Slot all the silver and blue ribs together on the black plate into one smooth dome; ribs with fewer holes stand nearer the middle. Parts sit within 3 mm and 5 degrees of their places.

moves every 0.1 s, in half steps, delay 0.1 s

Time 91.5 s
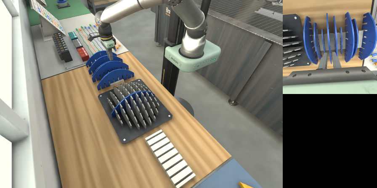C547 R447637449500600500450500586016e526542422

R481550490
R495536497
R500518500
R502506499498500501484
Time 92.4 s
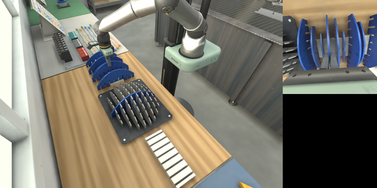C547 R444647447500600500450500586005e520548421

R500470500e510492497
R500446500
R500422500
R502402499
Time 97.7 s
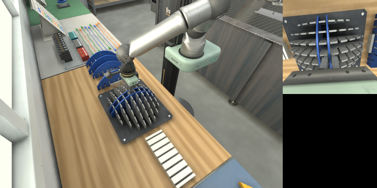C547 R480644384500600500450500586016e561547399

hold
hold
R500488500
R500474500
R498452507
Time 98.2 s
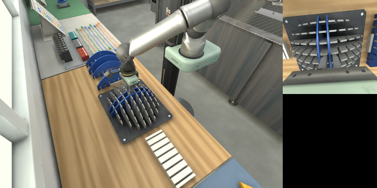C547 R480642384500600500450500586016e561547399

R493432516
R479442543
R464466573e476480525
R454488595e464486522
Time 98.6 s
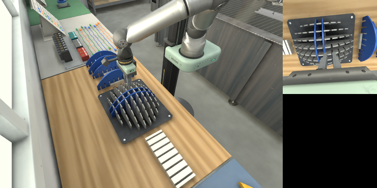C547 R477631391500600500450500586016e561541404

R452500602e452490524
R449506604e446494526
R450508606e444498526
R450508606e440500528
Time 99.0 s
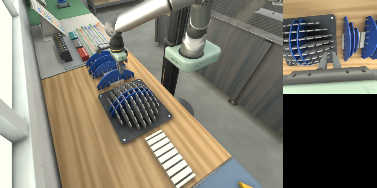C547 R466631414500600500450500586016e551538409

R450508606e439502530
R450508606e437506534
R449508604e436510535
R449508604e435514538
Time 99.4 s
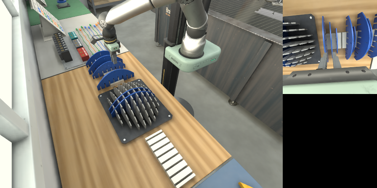C547 R454632437500600500450500586016e537539416

R451510605e433516542
R453510601e438518544
R455508594e440520544
R466506572e455516534
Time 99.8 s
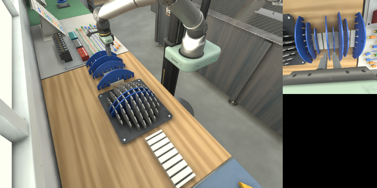C547 R443634460500600500450500586016e522543425

R478504546e473510524
R489502522e487506513
Re497502503
hold
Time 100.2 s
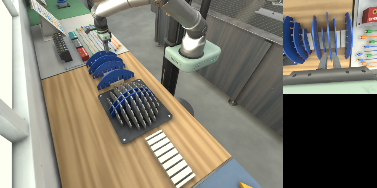C547 R439635469500600500450500586016e515545431

R500500500
hold
R492506496
R484516490
R476536486
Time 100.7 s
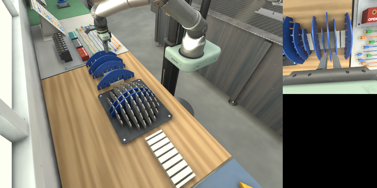C547 R438636469500600500450500586016e514546431

R472552484
R480550488
R493538495
R502522499
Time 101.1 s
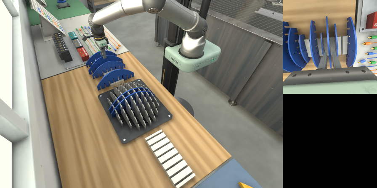C547 R433645466500600500450500586016e509553431

R500510500498500501484
hold
hold
hold
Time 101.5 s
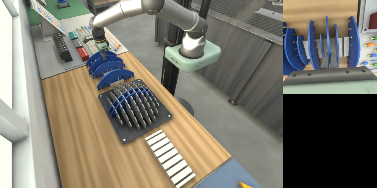C547 R433648466500600500450500586005e508554431

R500498500
R500488500
R500472500e507492496
R500444500
R500418500
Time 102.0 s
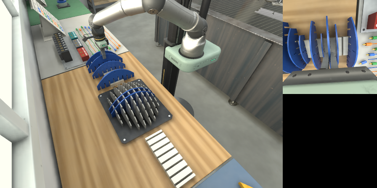C547 R433644466500600500450500586005e509553431

R503396497
R505386491e532460505
R519406466
R536438434
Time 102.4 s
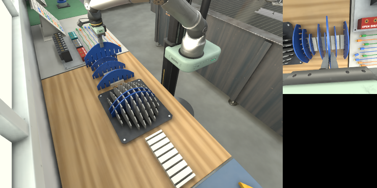C547 R434621464500600500450500586005e515544432

R551466411
R558484398e571476454
R562492392e571484452
R560494391
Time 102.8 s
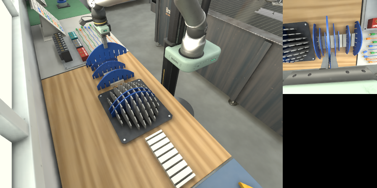C547 R446615443499600500450500586005e530537424

R562494392
R562496392
R560496391e564498468
R562494392e561504468
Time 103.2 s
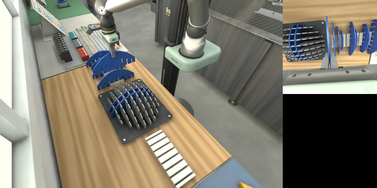C547 R458614422499600500450500586005e546534417

R562494392
R562494392
R562494392
R562496392502498499500e547514472
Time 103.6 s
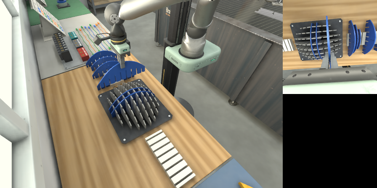C547 R474613395499600500450500587005e560534411

R557502396e541522468
R553512404e535522474
R538522435
R519528469
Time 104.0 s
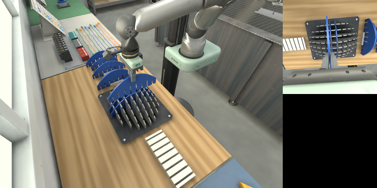C547 R486614373500600501449499586005e569538405

R505522491
hold
hold
R498498501
hold
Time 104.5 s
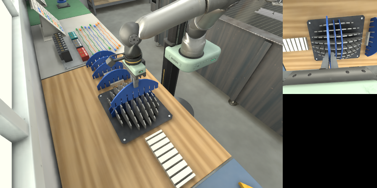C547 R488618371500600500449500586005e570540403

hold
R500510500
R499524498
R499530498
R500530500
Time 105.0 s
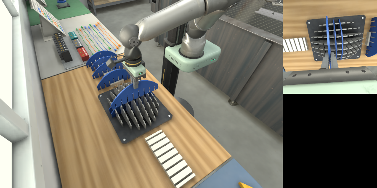C547 R488621371500600500449500586005e570541402

R502532499
R500532500
R500532500e498516488
R500532500e500516487
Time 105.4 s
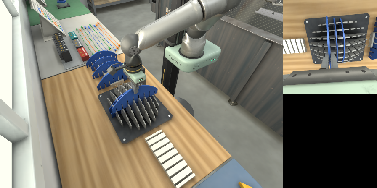C547 R488628371500600500449500586005e569543400

R500532500e498514488
R501532502
R501532502
R500532500500502500500
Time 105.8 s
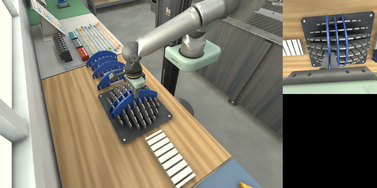C547 R488636371500600500449500586005e568547398

R500532500
R500530500
R500524500
R500516500
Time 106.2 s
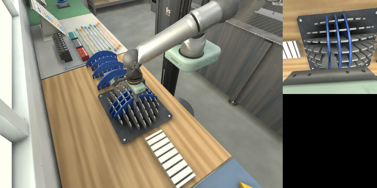C547 R488643371500600500450500586005e567550396

R501508502
hold
R500500500
hold
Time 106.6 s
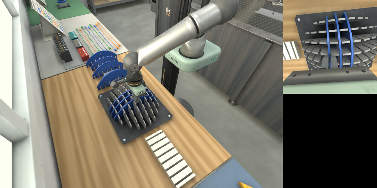C547 R488646371500600500450500586005e567550395

R500502500500500500511
hold
hold
hold
R500496500
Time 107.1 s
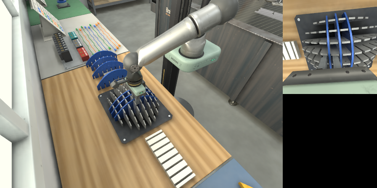C547 R488646371500600500450500586016e567551395

R500484500
R498468501
R498446507e509480514
R494434518e508474519
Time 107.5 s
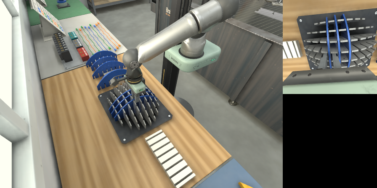C547 R487641371500600500450500586016e567549396

R481446546e495470525
R465470578e479472525
R458492594e468476524
R456504601e459482523
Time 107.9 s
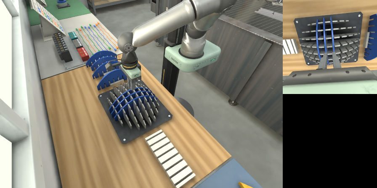C547 R482631384500600500450500586016e566543402

R454510605e457486523
R453510606e452490524
R454510605e449492524
R456508604e448494525
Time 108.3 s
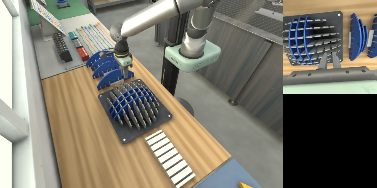C547 R472633407500600500450500586016e556539407

R458508600e448498525
R461508591e449500524
R471506565e461502519
R483504540e476502512
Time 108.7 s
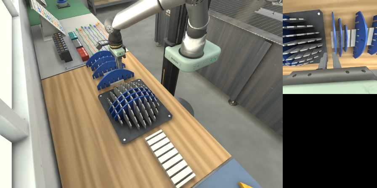C547 R462635428500600500450500586016e544538412

R492502519e491502505
hold
hold
hold
R489508493
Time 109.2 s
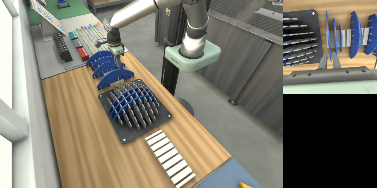C547 R461635432500600500450500586016e541539414

R479518487
R473538483
R472552484
R481550490
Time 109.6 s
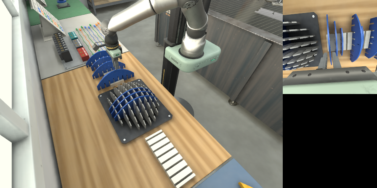C547 R457640429500600500450500586016e537543412

R493536495
R500518500
R501506502500500500484
hold
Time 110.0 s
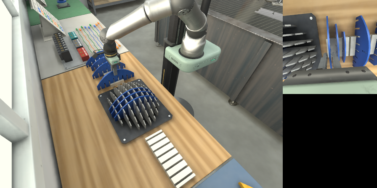C547 R455648428500600500450500586016e533547411

R500500500
hold
R500498500
R500488500
R500472500e510490500
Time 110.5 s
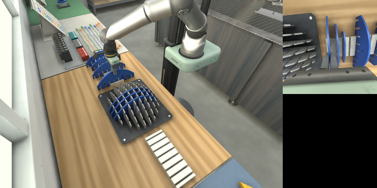C547 R455648428500600500450500586005e533547411

R500450500e517482504
R499428498e523472512
R502406499e528464518
R503394495e531460519
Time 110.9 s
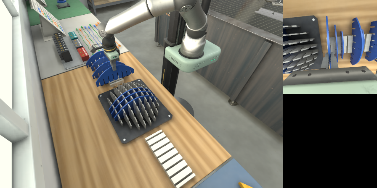C547 R455640428500600500450500586005e536543412

R512404477e539464512
R524424454e544472503
R540452429e552484491
R551474411e557492481
